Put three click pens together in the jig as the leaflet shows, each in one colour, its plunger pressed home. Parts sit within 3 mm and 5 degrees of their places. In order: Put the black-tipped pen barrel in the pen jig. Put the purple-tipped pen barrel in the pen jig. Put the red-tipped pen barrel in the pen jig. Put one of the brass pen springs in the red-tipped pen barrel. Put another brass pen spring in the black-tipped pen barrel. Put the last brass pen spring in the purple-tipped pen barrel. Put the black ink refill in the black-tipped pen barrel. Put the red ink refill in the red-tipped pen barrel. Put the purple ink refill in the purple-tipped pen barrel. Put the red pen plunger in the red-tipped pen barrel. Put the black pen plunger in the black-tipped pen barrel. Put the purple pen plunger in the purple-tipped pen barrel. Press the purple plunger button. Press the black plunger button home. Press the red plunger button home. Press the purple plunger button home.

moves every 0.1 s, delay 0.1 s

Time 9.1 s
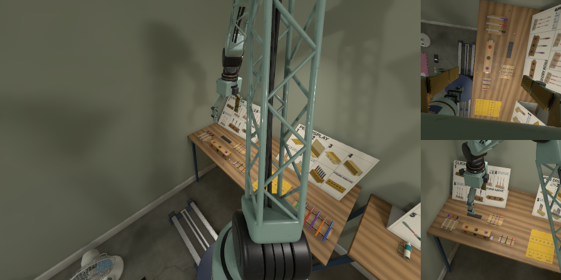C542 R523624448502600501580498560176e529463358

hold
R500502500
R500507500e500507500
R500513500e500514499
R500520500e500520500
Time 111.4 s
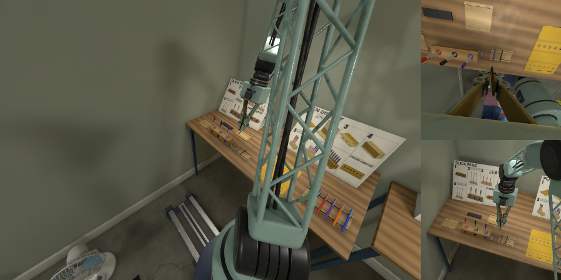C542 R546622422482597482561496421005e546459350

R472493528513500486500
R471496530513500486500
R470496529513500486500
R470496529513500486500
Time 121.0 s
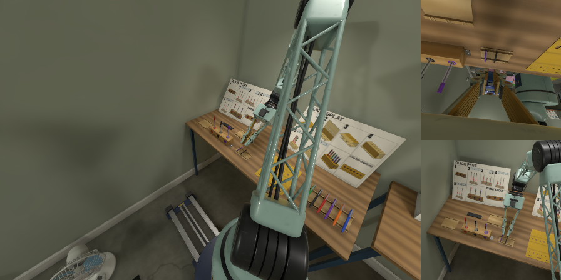C542 R557651416443566451562496422016e579497390

R502517498498500502500
R500514498
R500514499
R499513499500500500500
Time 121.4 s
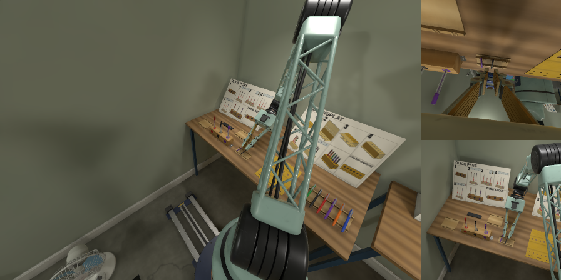C542 R558658415440561448563496422016e584506395

R499512499
R499508500
R500505500
hold
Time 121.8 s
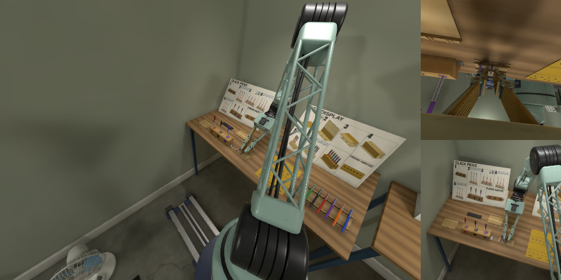C542 R558663415439560448563496422016e585510398

hold
hold
R500500500500500499484
hold
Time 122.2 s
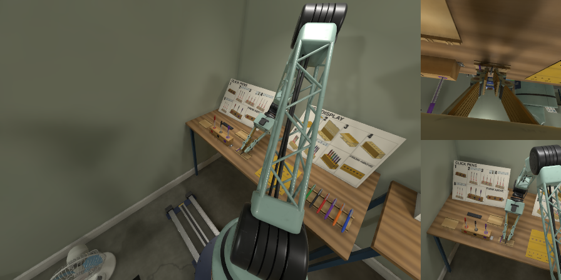C542 R558664415440561448563496422016e585510398

R499500500500500500500
hold
hold
hold
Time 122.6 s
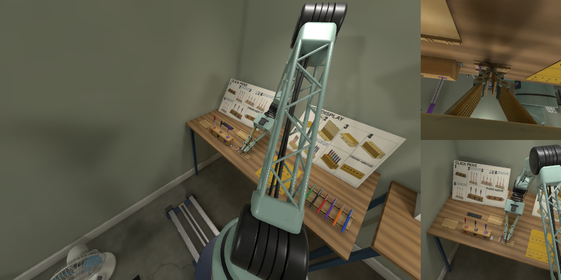C542 R558664415440561448563496422005e585510398

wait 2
R501497500
R501494500
R500488500501500499500
R498482500
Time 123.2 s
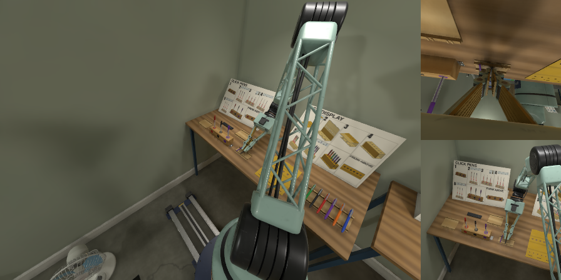C542 R558662415440561448563496422005e584509397

R496475502503500496500
R494472504506500493500
R491468504508499490500
R490468506510499487500
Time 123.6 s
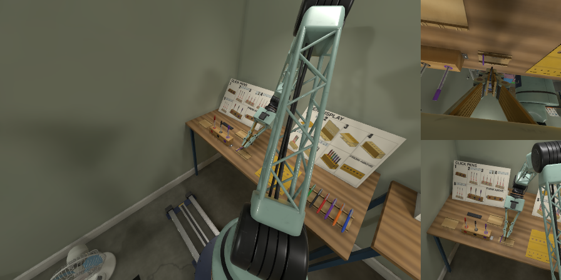C542 R556653416443567452562496422005e579498390

R489467507511500486500
R489467508512500486500
R490467508512500486500
R489467508511500486500
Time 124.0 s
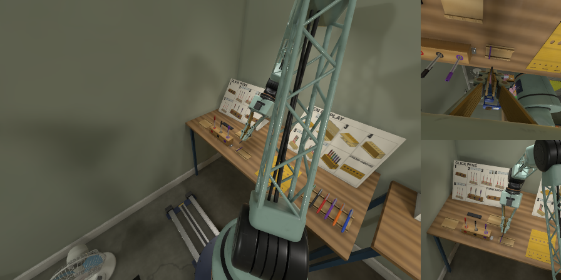C542 R552638418458583464562497421005e564477373

R488468508511500486500
R487472510512500486500
R485478511512500485500
R483484514511500485500
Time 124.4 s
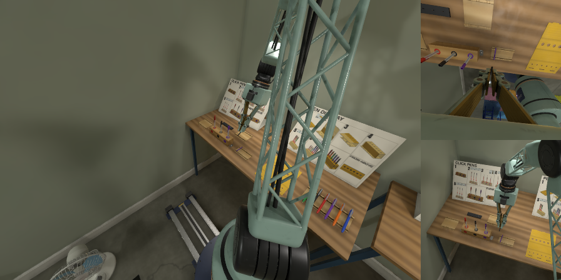C542 R547625422476595478561497421005e549462354

R481489515511500486500
R480493517512499486500
R479495518513500486500
R479496518513500486500
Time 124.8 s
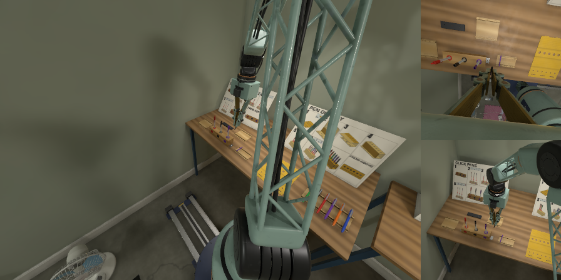C542 R539619428497600494560497420005e536455343

R479496518512500486500
R479496518512500486500
R479496518512500486500
R479496517512499486500
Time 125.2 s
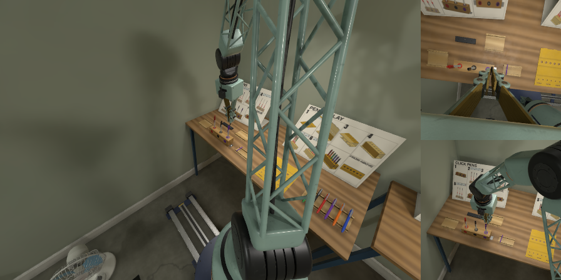C542 R530616436518598511560498420005e525453339

R478496518513499485500
R479496518513500485500
R481497517511500487500
R485499514510500488500
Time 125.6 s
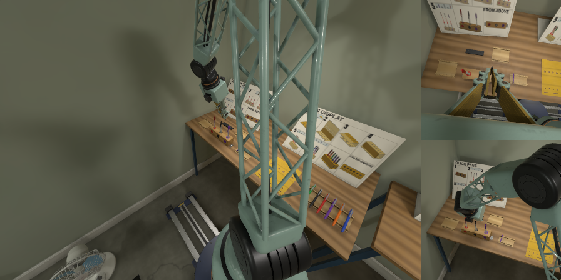C542 R520614443537589527560499420005e513455340

R489502510507499491500
R493505507505499494500
R498510503
R499511500
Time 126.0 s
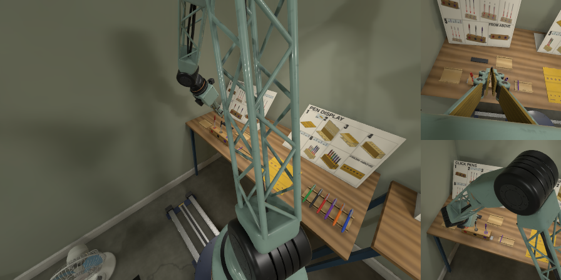C542 R515614447548580536560500420005e504458344

R500510499
R500509500
R500507500
R500504500
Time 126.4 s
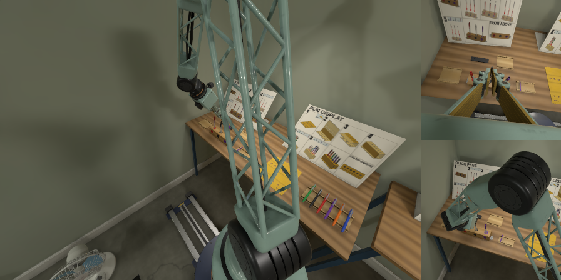C542 R514619447548580536560500420005e502460347

hold
hold
R500500500
hold
hold
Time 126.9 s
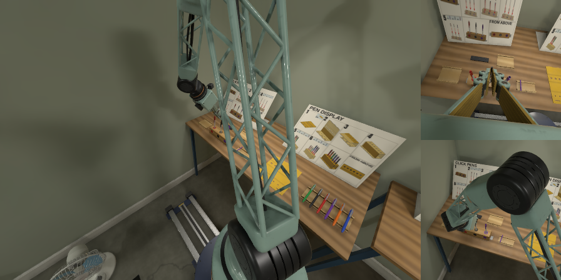C542 R514620447548580536560500420005e502461348

hold
R500501500
hold
R500502501
R500502500
R500502500
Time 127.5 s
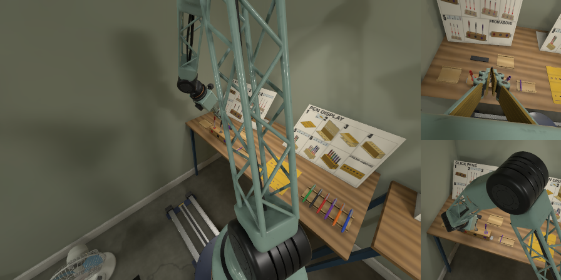C542 R514620447548580536560500420005e502461349

R500502500
R500502500
hold
hold
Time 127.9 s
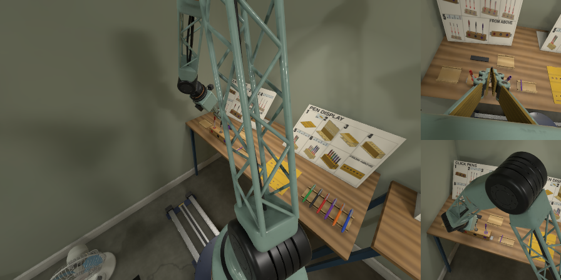C542 R514621447548580536560500420005e502461349

hold
R500502500
R500504500
R500505500
R501506500
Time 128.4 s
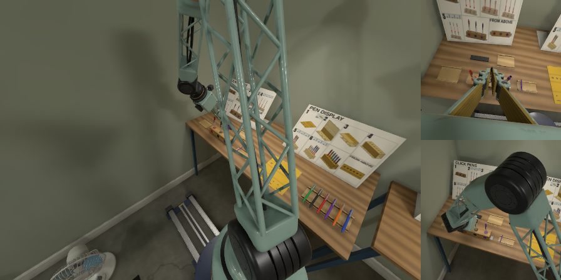C542 R514622447548580536560500420005e501462350

R501507500
R500508500
R500507499
R500506499
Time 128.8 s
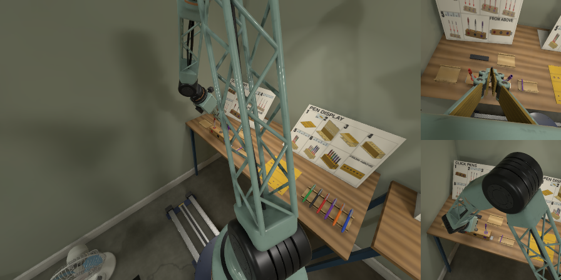C542 R515625447548580536560500420005e500463352

R500505500
R500504500
hold
hold
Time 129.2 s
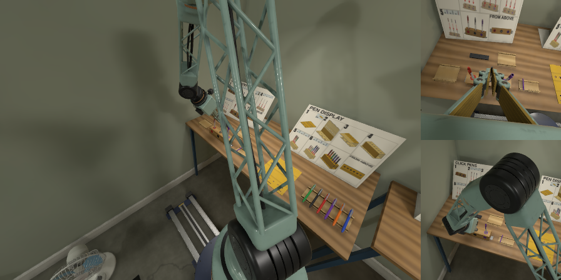C542 R515627447548580536560500420005e500464353

hold
R499500500500500500514
R499500500500500500510
hold
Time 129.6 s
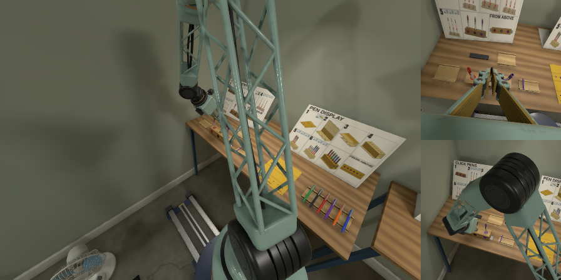C542 R515627447548580536560500420008e500464353

hold
hold
hold
R499498500
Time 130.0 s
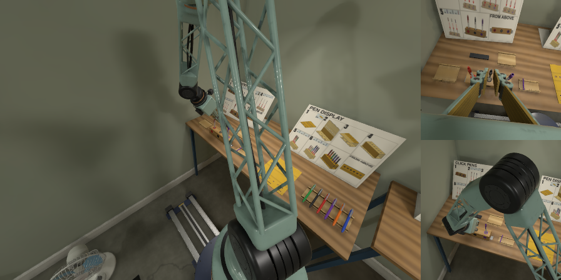C542 R514627447548580536560500420016e500464353

R498496498
R496491495
R495488493500500501500
R497487491498500503500
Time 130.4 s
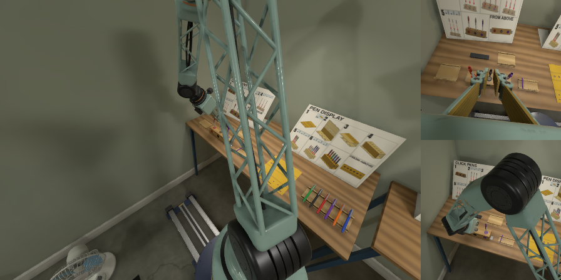C542 R513625446548580537560500420016e500463352

R502490488495501506500
R510494486492501509500
R515497484490500512500
R518499484489500513500
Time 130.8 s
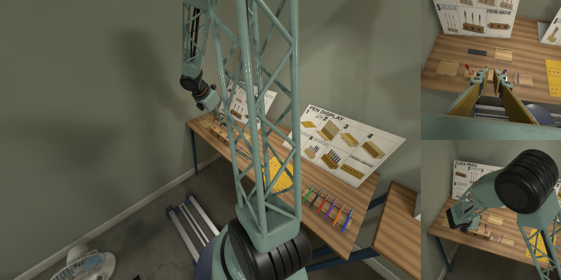C542 R515621441541586530560500420016e505458345

R519498483488500514500
R519499484488500514500
R520499484488500514500
R519500484488501514500
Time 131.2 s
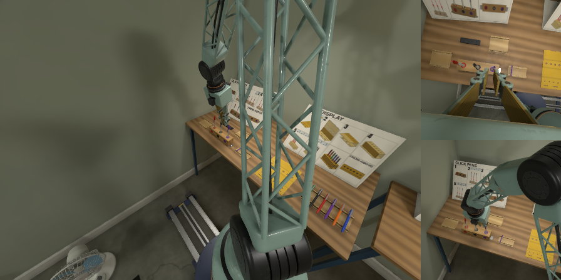C542 R523621434523596516560499420016e518454340

R520500484488501514500
R519500484488500514500
R520501483488500514500
R519504485488500515500
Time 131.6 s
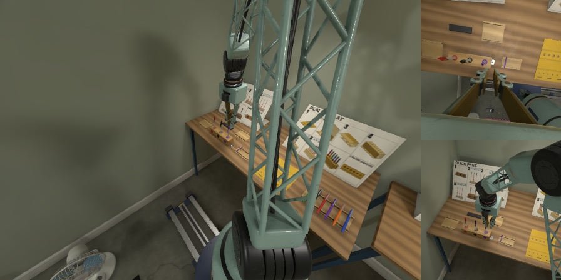C542 R532621427504600500561498420016e529454340

R517507489488500515500
R516514493487500514500
R515519496487500514500
R514523498488500514500
